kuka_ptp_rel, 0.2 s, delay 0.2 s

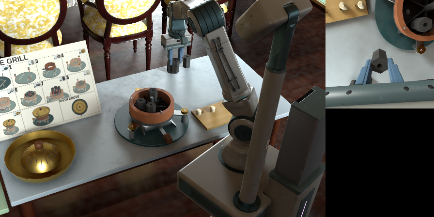R joints -23 26 -49 104 22 60 -12, 517 -125 197, 0 0 -100, 38 93 0, 31. Torso joints 481. Base. Camera -562 1066 1259, 53 -56 -63, -71 -71 3

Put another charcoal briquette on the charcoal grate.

PTP_REL {A1 -7.35, A2 -4.09, A3 -0.67, A4 4.87, A5 -3.12, A6 -2.95, A7 5.46}
GRIP(26.8)
